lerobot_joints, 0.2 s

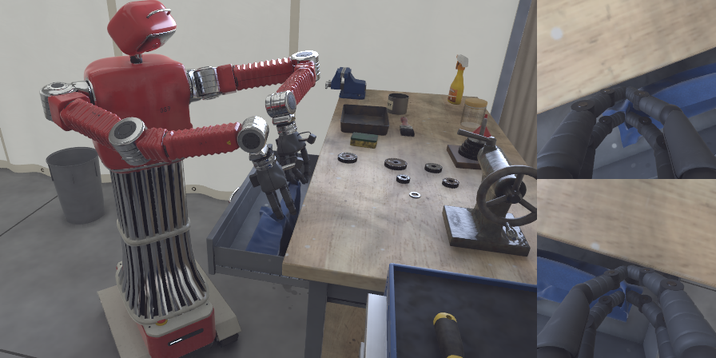R joints 88 -16 -63 40 66 -80 78, 648 195 160, 17 32 -93, 89 -46 0, 0, tips 18 -4 147, 18 6 148, -18 6 148, -18 -10 148. L joints 121 65 -115 121 -102 78 -10, 506 338 159, 29 13 -95, 39 -92 -1, 0, tips 18 4 148, 18 -6 149, -18 -8 147, -18 6 147. Torso joints 331. Camera 1447 -352 744, -76 47 -45, 52 85 1
{"right_j1.pos": 88.5, "right_j2.pos": -16.3, "right_j3.pos": -63.3, "right_j4.pos": 39.9, "right_j5.pos": 65.6, "right_j6.pos": -80.0, "right_j7.pos": 78.4, "right_grip.pos": 0, "right_thumb_x.pos": 18.4, "right_thumb_y.pos": -3.5, "right_thumb_z.pos": 147.2, "right_index_x.pos": 18.4, "right_index_y.pos": 6.4, "right_index_z.pos": 148.0, "right_middle_x.pos": -18.4, "right_middle_y.pos": 6.0, "right_middle_z.pos": 147.7, "right_ring_x.pos": -18.4, "right_ring_y.pos": -9.8, "right_ring_z.pos": 147.7, "left_j1.pos": 120.7, "left_j2.pos": 64.7, "left_j3.pos": -115.1, "left_j4.pos": 121.1, "left_j5.pos": -102.1, "left_j6.pos": 78.3, "left_j7.pos": -9.9, "left_grip.pos": 0, "left_thumb_x.pos": 18.4, "left_thumb_y.pos": 4.0, "left_thumb_z.pos": 147.7, "left_index_x.pos": 18.4, "left_index_y.pos": -5.8, "left_index_z.pos": 148.7, "left_middle_x.pos": -18.4, "left_middle_y.pos": -8.4, "left_middle_z.pos": 147.2, "left_ring_x.pos": -18.4, "left_ring_y.pos": 6.2, "left_ring_z.pos": 147.4, "t1.pos": 331.1}

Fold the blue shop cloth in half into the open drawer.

{"right_j1.pos": 86.4, "right_j2.pos": -16.2, "right_j3.pos": -64.2, "right_j4.pos": 40.1, "right_j5.pos": 64.6, "right_j6.pos": -79.9, "right_j7.pos": 78.4, "right_grip.pos": 0, "right_thumb_x.pos": 18.4, "right_thumb_y.pos": 13.0, "right_thumb_z.pos": 138.4, "right_index_x.pos": 18.4, "right_index_y.pos": -18.5, "right_index_z.pos": 133.9, "right_middle_x.pos": -18.4, "right_middle_y.pos": -18.1, "right_middle_z.pos": 134.5, "right_ring_x.pos": -18.4, "right_ring_y.pos": 15.0, "right_ring_z.pos": 135.3, "left_j1.pos": 117.8, "left_j2.pos": 64.3, "left_j3.pos": -115.8, "left_j4.pos": 121.8, "left_j5.pos": -104.5, "left_j6.pos": 76.5, "left_j7.pos": -8.0, "left_grip.pos": 0, "left_thumb_x.pos": 18.4, "left_thumb_y.pos": -13.9, "left_thumb_z.pos": 137.8, "left_index_x.pos": 18.4, "left_index_y.pos": 22.3, "left_index_z.pos": 132.7, "left_middle_x.pos": -18.4, "left_middle_y.pos": 15.4, "left_middle_z.pos": 134.3, "left_ring_x.pos": -18.4, "left_ring_y.pos": -18.0, "left_ring_z.pos": 133.5, "t1.pos": 331.0}
